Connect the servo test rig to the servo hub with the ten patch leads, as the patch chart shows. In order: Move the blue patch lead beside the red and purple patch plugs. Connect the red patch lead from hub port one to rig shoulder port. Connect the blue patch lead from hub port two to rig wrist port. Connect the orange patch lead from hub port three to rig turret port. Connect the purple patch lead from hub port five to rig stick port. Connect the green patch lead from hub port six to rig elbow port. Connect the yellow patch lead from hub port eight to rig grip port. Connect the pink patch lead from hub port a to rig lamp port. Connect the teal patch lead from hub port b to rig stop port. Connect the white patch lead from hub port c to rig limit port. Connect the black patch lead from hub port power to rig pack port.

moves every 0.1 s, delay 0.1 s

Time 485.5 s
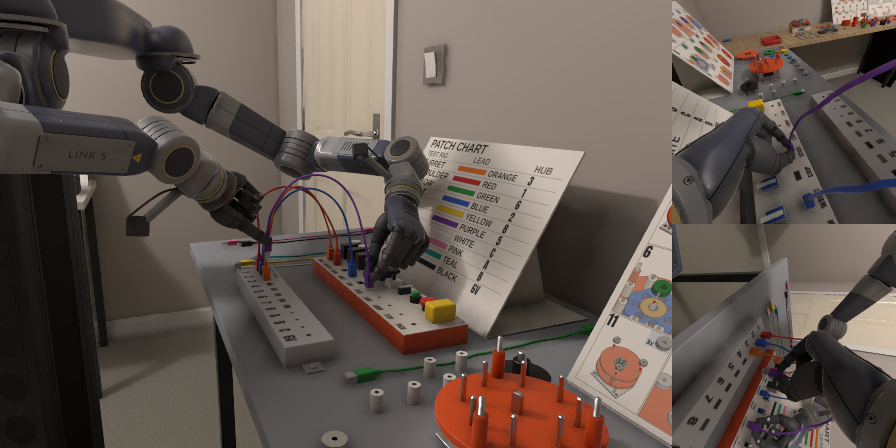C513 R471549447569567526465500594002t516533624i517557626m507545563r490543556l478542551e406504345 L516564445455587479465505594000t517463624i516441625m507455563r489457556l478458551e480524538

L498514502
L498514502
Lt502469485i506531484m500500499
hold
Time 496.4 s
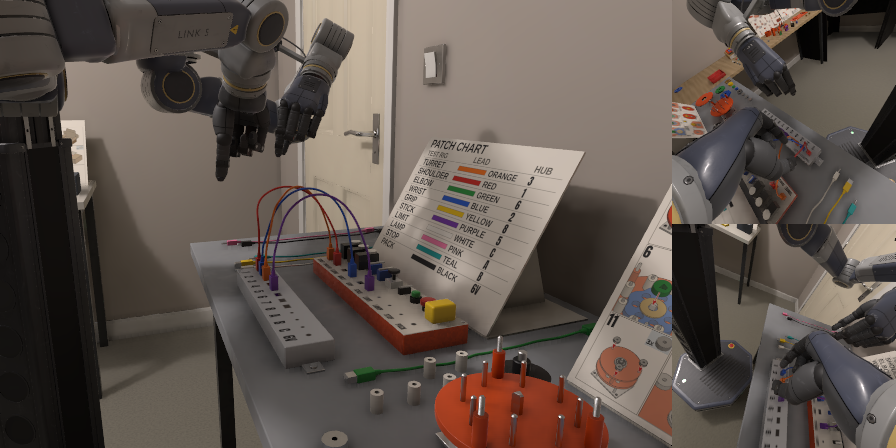C513 R458522440479598498490500600011t515528624i515566625m506544574r490540566l479539559e433484352 L477517480469595504511500599012t515472624i515434625m507457574r490460566l478461560e474507566

hold
hold
B502497501
B506491505
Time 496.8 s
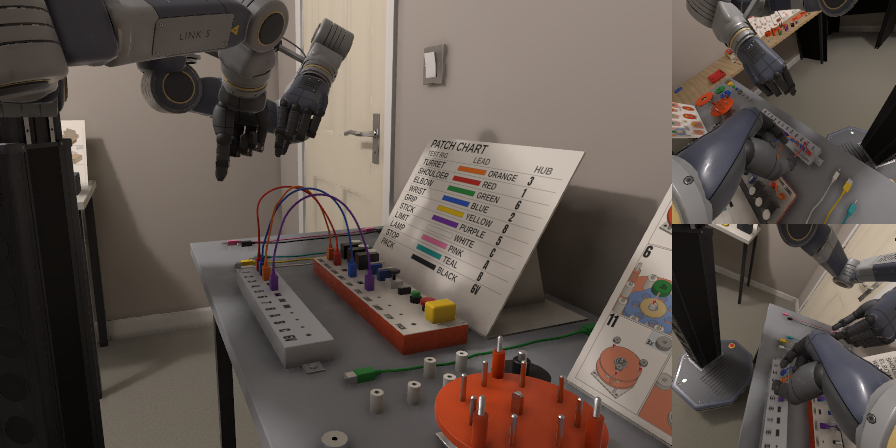C513 R458522440479598498490500600011t515528624i515566625m506544574r490540566l479539559e433485352 L477517480469595504511500599012t515472624i515434625m507457574r490460566l478461560e474507566

B513482510
B519473515
B525465519
B530459522
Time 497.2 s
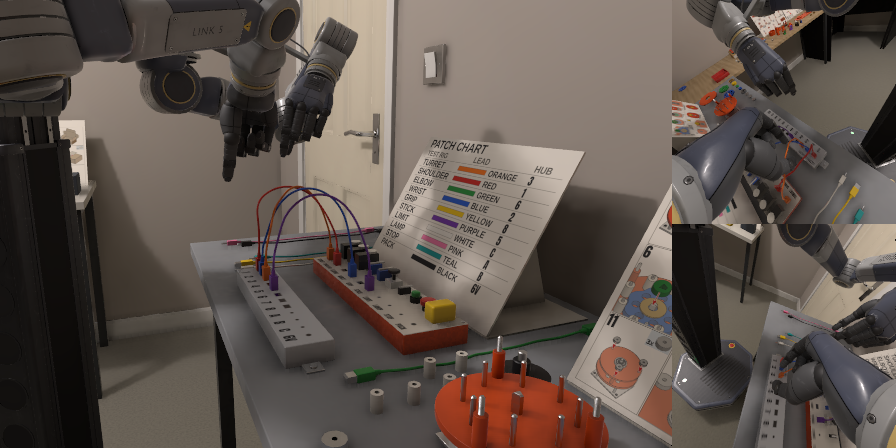C513 R463522435479598497487501599011t515528624i515566625m506544574r490540566l479539559e441485346 L480517475469595502508500600012t515472624i515434625m507457574r490460566l478461560e475507560

R499500498 B533454525
B536451527
B538449528
B538448529
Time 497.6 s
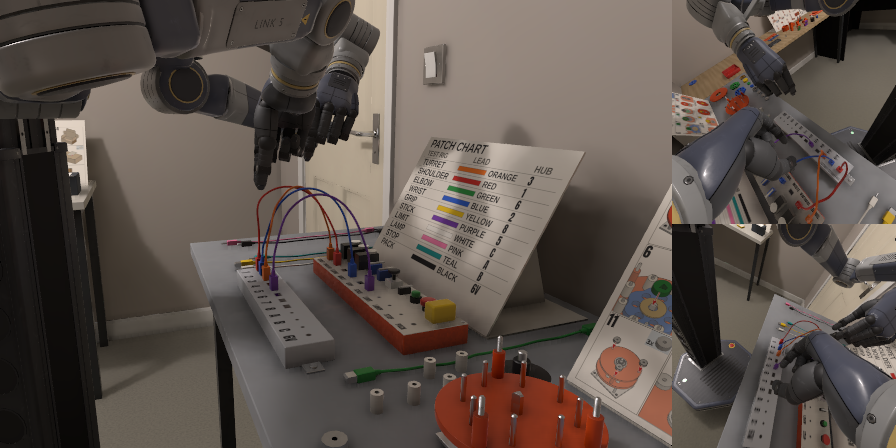C513 R477522418480598496480500598011t515528624i515566625m506544574r490540566l479539559e462485328 L491517459469595500500500600012t515472624i515434625m507457574r490460566l478461560e480507545

B538448529
B536450527
B533455524
B529460522
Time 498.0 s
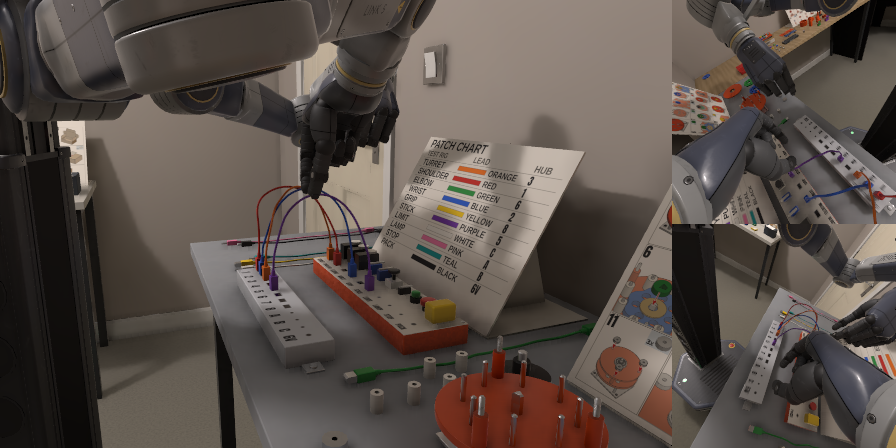C513 R495522401480598494471500596011t515528624i515566625m506544574r490540566l479539559e487485310 L506517443469595498491500600012t515472624i515434625m507457574r490460566l478461560e487507528

B525466519
B519474514
B512482509
B506491505
